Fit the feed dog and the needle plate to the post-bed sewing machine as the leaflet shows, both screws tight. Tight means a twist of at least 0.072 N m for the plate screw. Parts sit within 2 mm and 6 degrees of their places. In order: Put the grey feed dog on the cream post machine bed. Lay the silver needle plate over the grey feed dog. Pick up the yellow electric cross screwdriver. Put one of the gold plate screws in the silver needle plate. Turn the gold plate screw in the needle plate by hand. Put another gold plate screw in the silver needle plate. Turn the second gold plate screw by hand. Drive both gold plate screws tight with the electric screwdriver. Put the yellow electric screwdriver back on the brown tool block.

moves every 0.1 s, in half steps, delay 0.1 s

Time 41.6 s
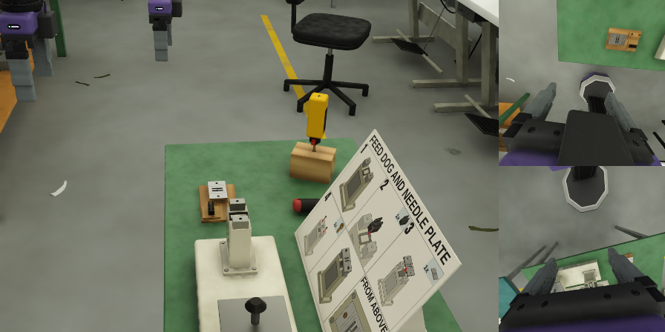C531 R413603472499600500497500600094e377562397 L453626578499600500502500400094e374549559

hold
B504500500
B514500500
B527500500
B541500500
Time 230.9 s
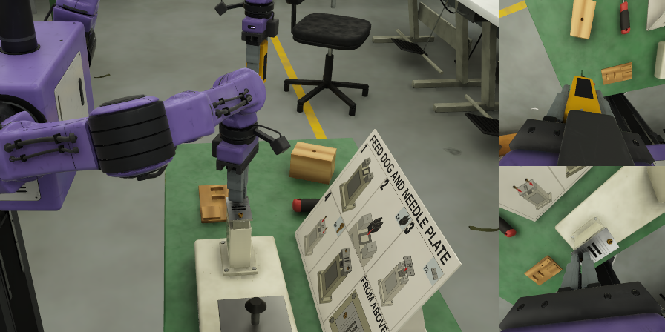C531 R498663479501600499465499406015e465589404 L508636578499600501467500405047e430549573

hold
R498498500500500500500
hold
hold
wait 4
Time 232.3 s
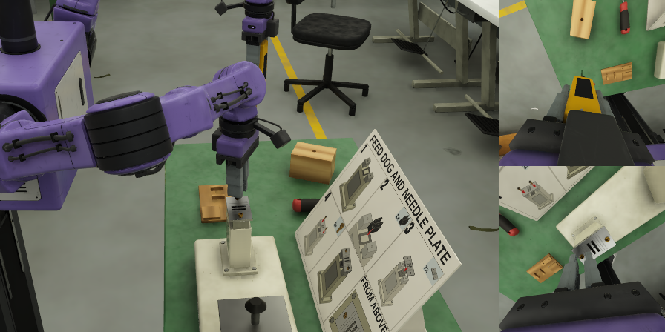C531 R498657478501600499465500406015e463587403 L508635577499600501467500405047e430549573

R507422448 L493458446
R510424430 L488456435498500498500
R510432418 L486456427
R513444415 L486460419
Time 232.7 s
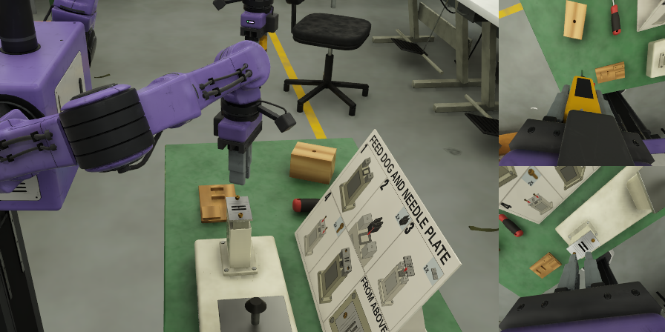C531 R499645469501600500465500406015e457583397 L507629568500600500467500405047e427547569

R513452417 L489462415
R515458417 L489462413
R515462415 L489462411
R515464411 L487464409
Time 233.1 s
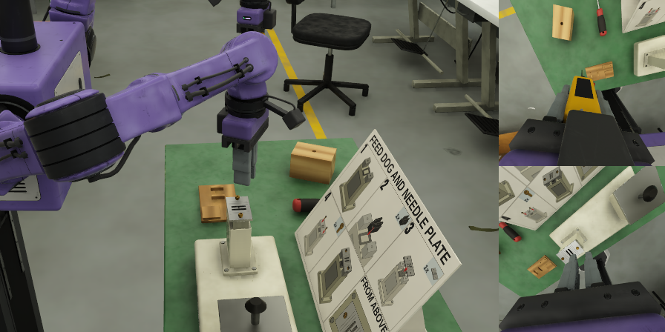C531 R502638455501600500465500406015e450582390 L505623553500600500467500405047e424546563

R513466409 L487466407
R513468407 L487470405e496498470
R515470405 L489470405
R517472401 L491474407
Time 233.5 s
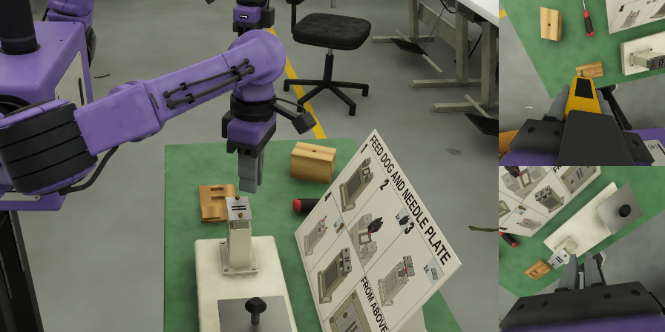C531 R504633442501600500465500406015e443583384 L504619541500600500467500406047e423545557

R518476399 L491478407
R516478395 L491482407
R514482395 L489486405e512506473
R514488399 L487490405e519508487
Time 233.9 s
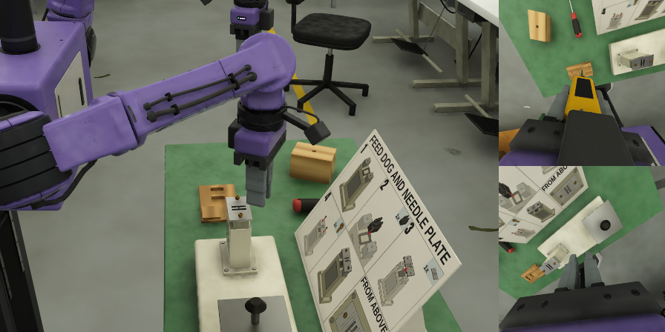C531 R507630427501600500465500406015e437584379 L502616526500600500467500406047e423546552

R513492409 L485494407e528510502
R512496429 L487498407e534512506
R509500446 L489500409e536512498
L491500407e540516492
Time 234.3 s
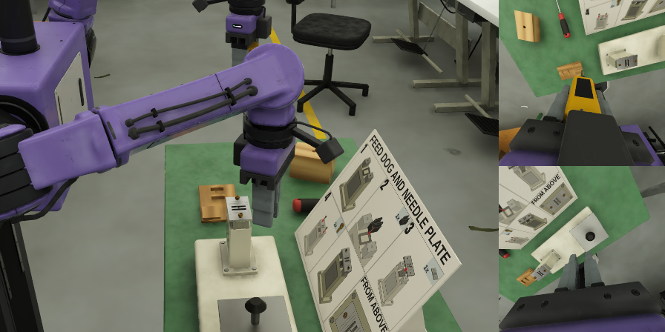C531 R508629414501600500465500406015e434586377 L501616512500600500467500405047e427547552

R503500482 L491500407e539516480
L489500405e541520480
L489502407
L489506409e542524472
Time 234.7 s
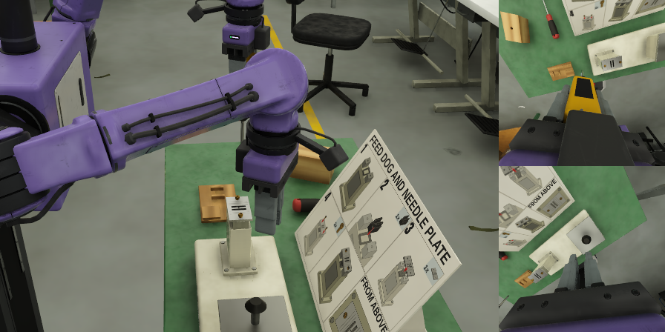C531 R509629412501600500465500406015e434586376 L499616498500600500467500405047e433550549

R498500502 L491510411e540526468
L492518419e544528472
L494526430e539528474
L495526448
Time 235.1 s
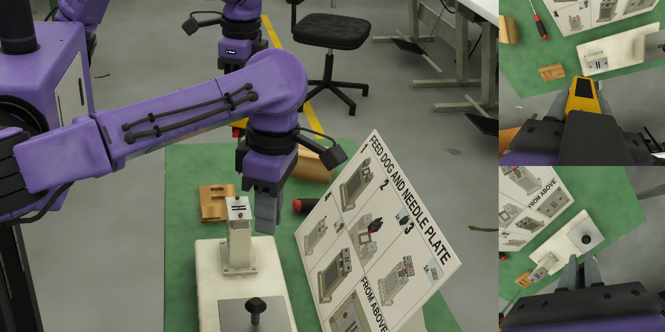C531 R509629412501600499465500406015e433586376 L498618485500600500467500406047e439554544

L496522462
L497514478
hold
hold
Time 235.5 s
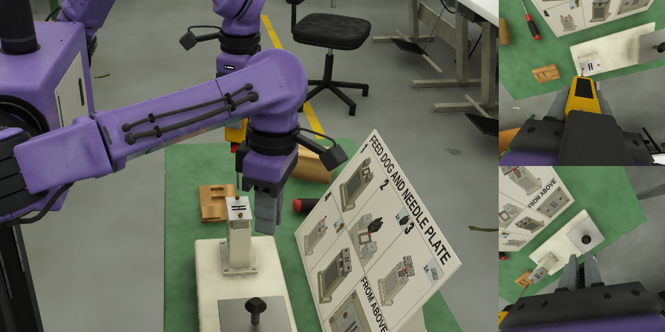C531 R509629412501600499465500406015e433586376 L498622480500600500467500405047e441556542

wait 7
L498500500
L498504500
L498506500
L498506500
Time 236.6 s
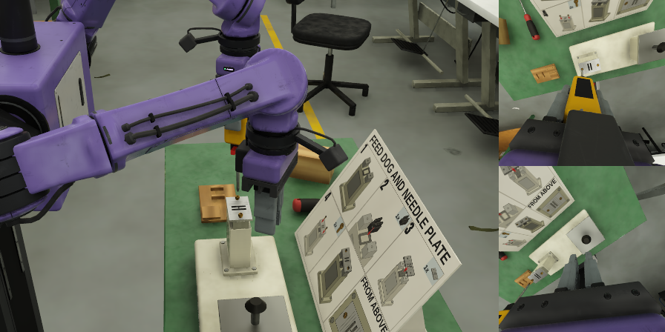C531 R509629412501600499465500406015e433586376 L498622480500600500467500406047e441556541

hold
hold
hold
hold
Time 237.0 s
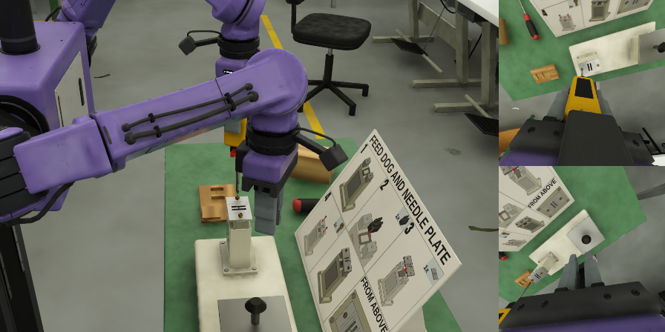C531 R509629412501600499465500406015e433586376 L498623479500600500467500406047e441556541

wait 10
L500496500
hold
hold
hold
hold
hold
hold
hold
hold
hold
L498500502
L498502502
hold
L500502500
L500502500
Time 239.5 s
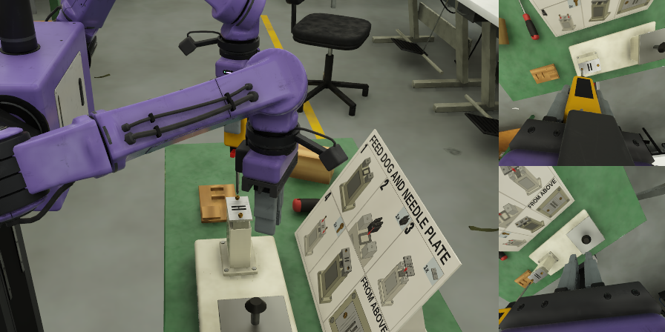C531 R509629412501600499465500406015e433586376 L498623480500600500467500406047e441556541

L500504500
hold
L498504502
hold
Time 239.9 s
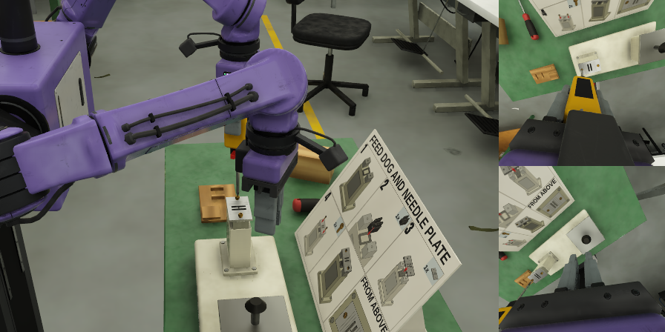C531 R509629412501600499465500406015e433586376 L498624479500600500467500406047e442557541

L498504502
L500502500
L500502500
L500502500
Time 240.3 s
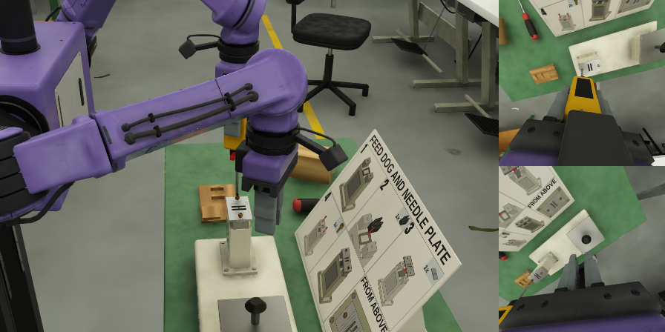C531 R509629412501600499465500406015e433586376 L498625480500600500467500406047e442557541

L500502500
L500502500
L500504500
L500502500
hold
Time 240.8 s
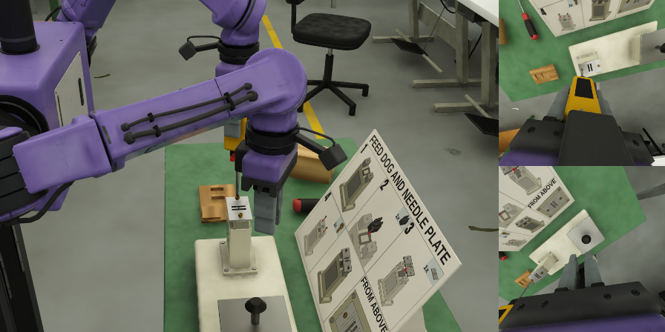C531 R509629412501600499465500406015e433586376 L498625480500600500467500406047e442557541

hold
L500498500
hold
hold
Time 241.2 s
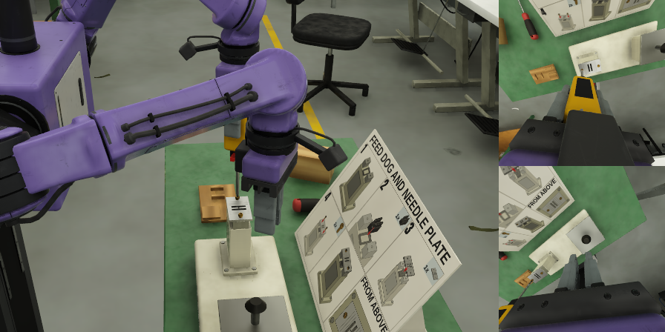C531 R509629412501600499465500406015e434586376 L498625479500600500467500406047e442557541

hold
hold
hold
L500500500
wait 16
L500496500
L500494502
L500492502
L500490502
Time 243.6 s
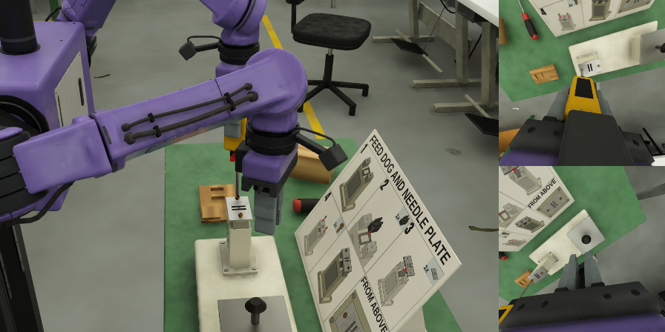C531 R509629412501600499465500406015e433586376 L498625479500600500467500406047e442557541

hold
L498492500
hold
hold
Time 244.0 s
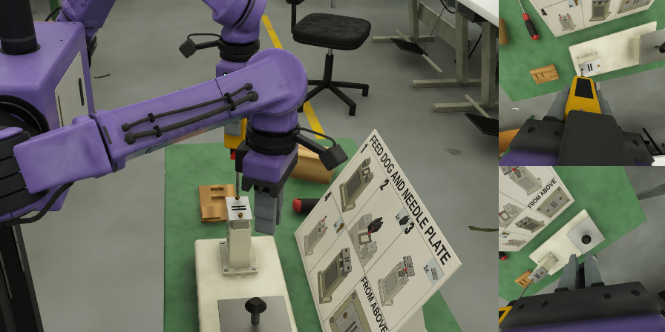C531 R509629412501600499465500406015e433586376 L498624480500600500467500406047e441556541

hold
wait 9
L502500498502500502500
hold
hold
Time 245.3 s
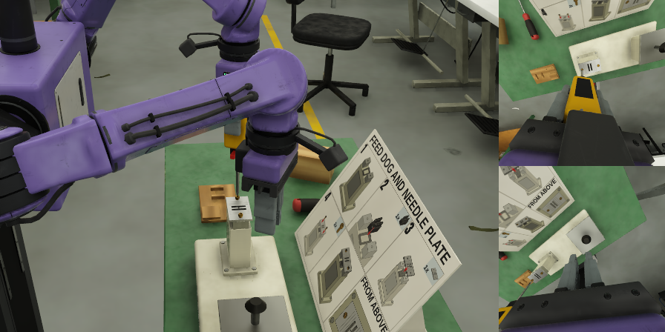C531 R509629412501600499465500406015e433586376 L498624479499600501467500406047e442557541

hold
L500496500
hold
hold
hold
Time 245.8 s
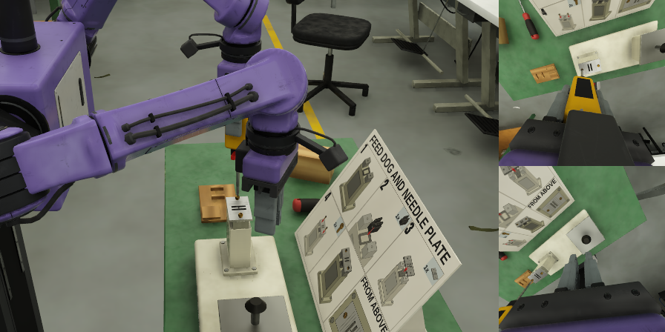C531 R509629412501600499465500406015e433586376 L498624479499600501467500406047e442557540

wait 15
L500500500
L500502500
L500504500
hold
L498502500
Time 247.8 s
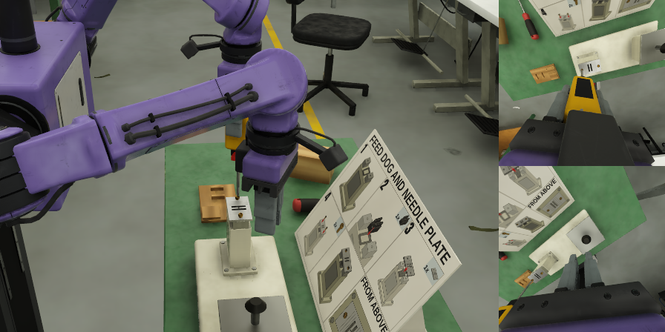C531 R509629412501600499465500406015e433586376 L498625479499600501467500406047e442557540

L498502500
L498504500
hold
L500502500
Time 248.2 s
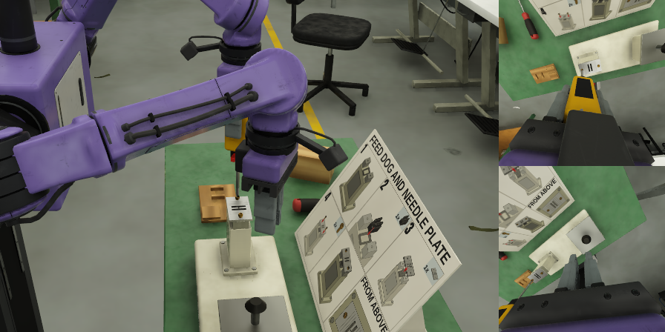C531 R509629412501600499465500406015e433586376 L498625479499600501467500406047e442557540

hold
hold
L500498500
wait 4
L500500500
L500502500
L500504500
L500506500
hold
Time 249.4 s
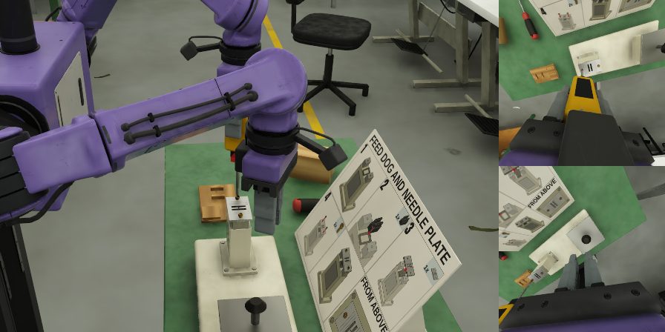C531 R509629412501600499465500406015e433586376 L498625479499600501467500406047e442557540

hold
hold
hold
hold
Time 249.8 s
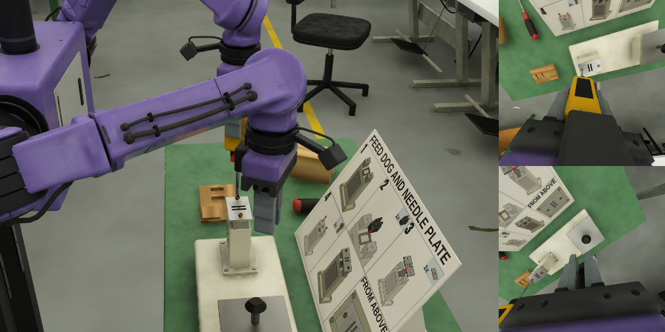C531 R509629412501600499465500406015e434586376 L498625479499600501467500405047e442557540

L500506500
hold
hold
hold
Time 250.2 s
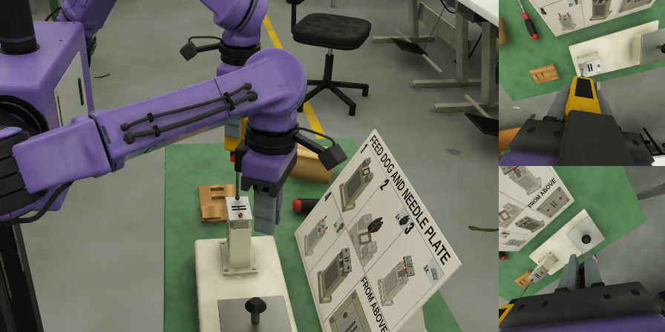C531 R509629412501600499465500406015e434586376 L498626479499600501467500405047e442557540

hold
L500506500
hold
hold
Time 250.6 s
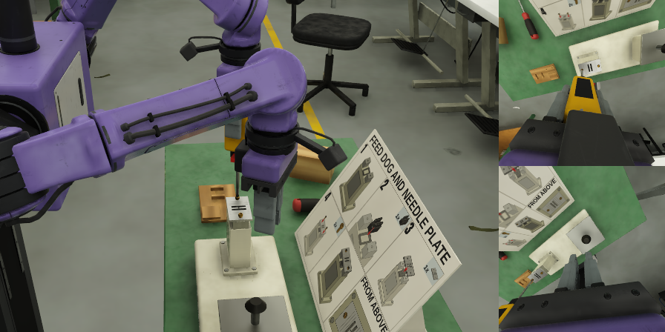C531 R509629412501600499465500406015e433586376 L498626479499600501467500405047e442557540

hold
hold
hold
L500508500
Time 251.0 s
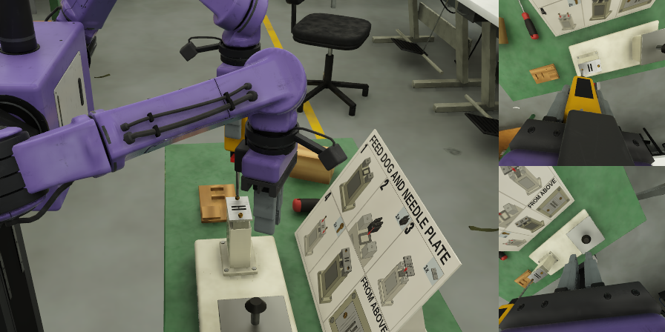C531 R509629412501600499465500406015e433586376 L498626479499600501467500405047e442557540

hold
L500506500
hold
L502498500
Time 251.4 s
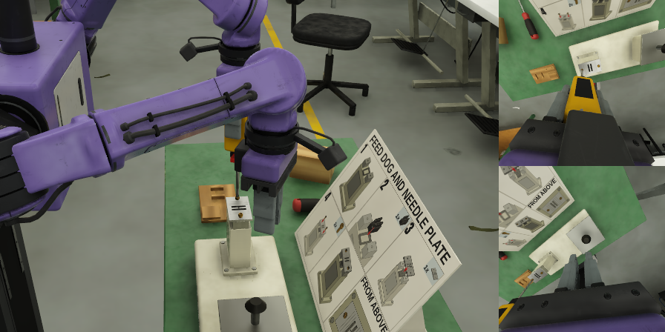C531 R508629412501600499465500406015e433586376 L498626479499600501467500405047e442557540

hold
hold
hold
hold
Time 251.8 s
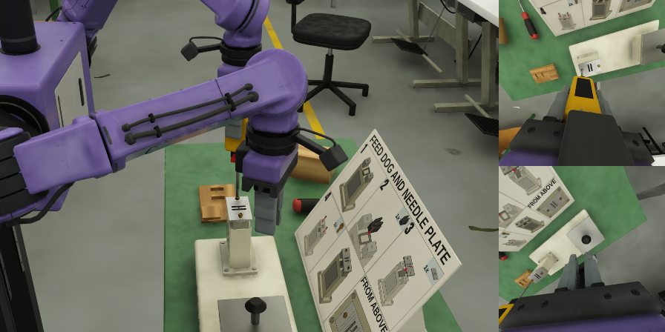C531 R509629412501600499465500406015e433586376 L498626479499600501467500406047e442558540

L500500500
L500502500
L500506500
L500508500
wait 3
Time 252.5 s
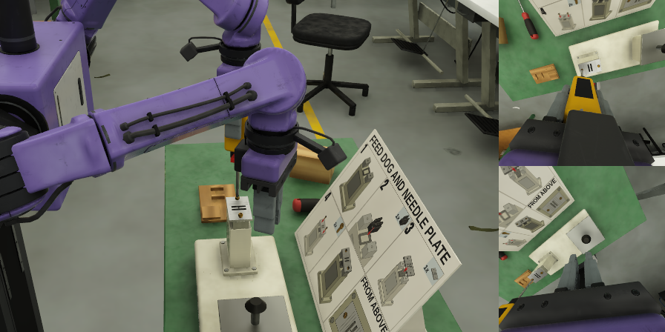C531 R508629412501600499465500406015e433586376 L498626479499600501467500405047e442557540

L502506500
hold
hold
hold
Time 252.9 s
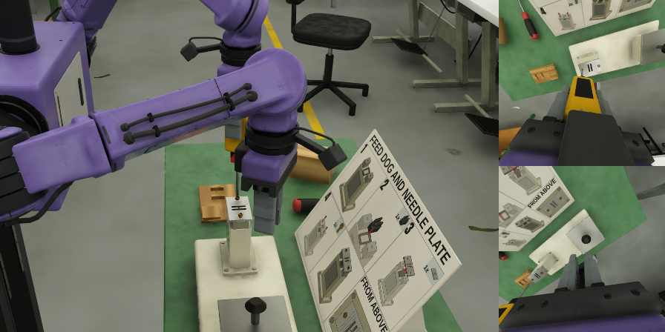C531 R509629412501600499465500406015e434586376 L498626479499600501467500405047e442558540

hold
L500506500
hold
L502508500
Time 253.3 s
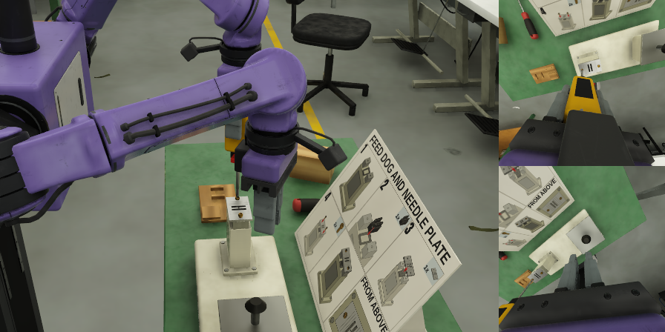C531 R509629412501600499465500406015e433586376 L498626479499600501467500405047e442558540

hold
L502506500
hold
hold
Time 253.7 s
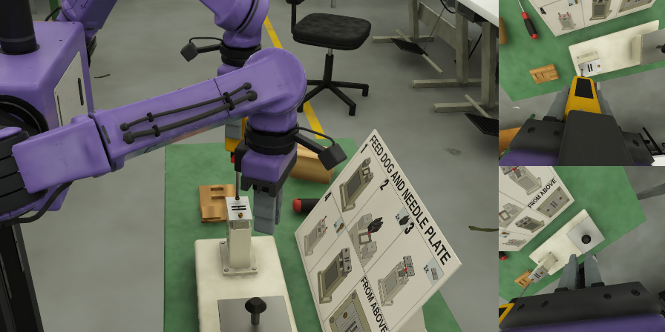C531 R508629412501600499465500406015e433586376 L498626479499600501467500405047e443558540

hold
L498508500500500498500
hold
L500506500
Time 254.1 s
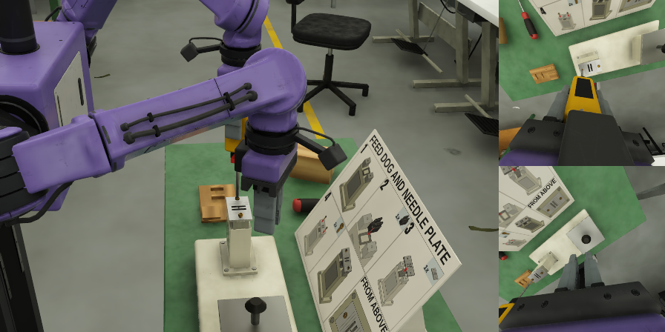C531 R508629412501600499465500406015e433586376 L498626479499600501467500405047e442557540

hold
hold
L502508500
hold
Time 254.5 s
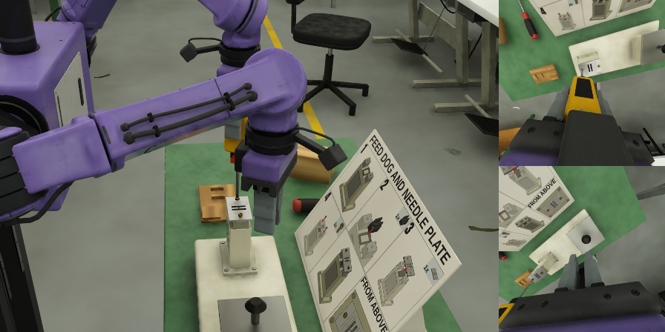C531 R509629412501600499465500406015e433586376 L498626479499600501467500405047e442557540

L500506500
hold
hold
hold
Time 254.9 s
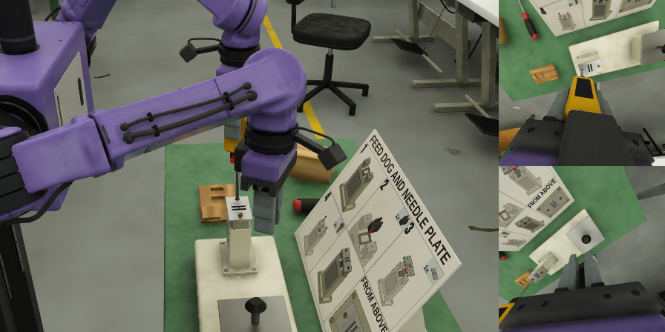C531 R509629412501600499465500406015e433586376 L498626479499600501468500405047e442557540

L500508500
hold
hold
L502506500
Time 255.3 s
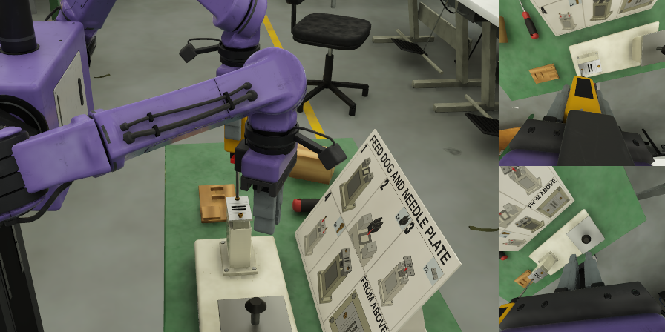C531 R508629412501600499465500406015e433586376 L498626479500600501468501405046e442557540

hold
hold
L500506500
hold
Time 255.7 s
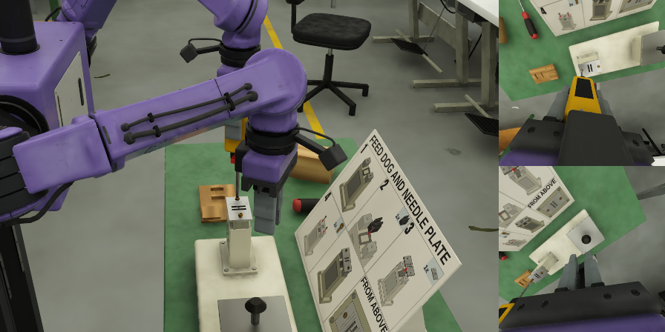C531 R509629412501600499465500406015e433586376 L498626479499600501468500405047e442557540

hold
hold
hold
hold
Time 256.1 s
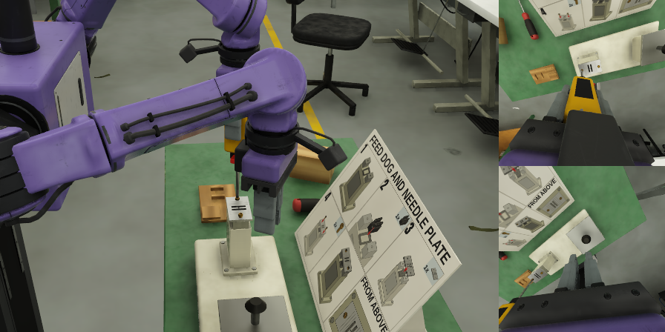C531 R509629412501600499465500406015e433586376 L498626479500600501468501405047e442557540

hold
L498510502
L500506502
hold
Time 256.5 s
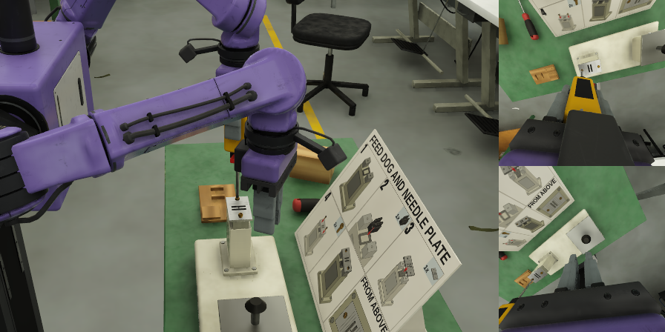C531 R509629412501600499465500406015e433586376 L498626479500600500468500405047e442557540

hold
L498506500
hold
hold
